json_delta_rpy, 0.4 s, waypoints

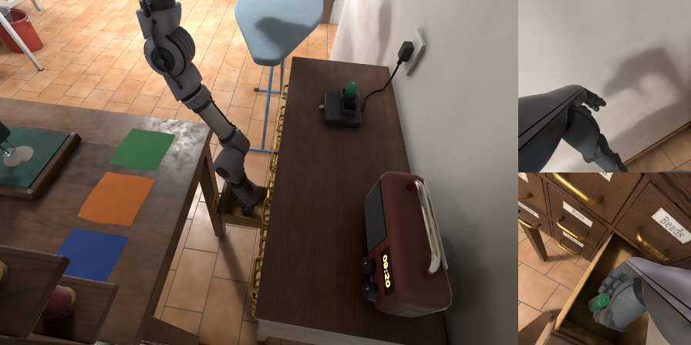R 220 -357 570, -35 3 -94, 93 -7 -35, 26, tips 14 26 124, 22 68 126, 5 67 126, -12 60 122, -31 61 110. L 487 386 997, 0 0 -100, -100 0 0, 96, tips 15 12 123, 26 -105 124, 5 -106 125, -16 -106 122, -40 -102 103. Base. Camera 333 -812 1406, -7 57 -82, 99 15 2

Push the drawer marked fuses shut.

{"right": {"position": {"x": -0.1, "y": -0.1, "z": -0.1}, "grip": 0.36, "thumb": {"thumb_x": 1.2, "thumb_y": -4.0, "thumb_z": 0.0}, "index": {"index_x": 0.0, "index_y": 4.0, "index_z": -1.0}, "middle": {"middle_x": 0.0, "middle_y": 5.0, "middle_z": -1.0}, "ring": {"ring_x": -1.0, "ring_y": 11.0, "ring_z": 0.0}, "little": {"little_x": -2.3, "little_y": 11.4, "little_z": 0.1}}, "left": {"position": {"x": 0.0, "y": 0.0, "z": -0.1}}, "base": {"forward": -0.1, "left": -0.2, "turn_left": 0.0}}
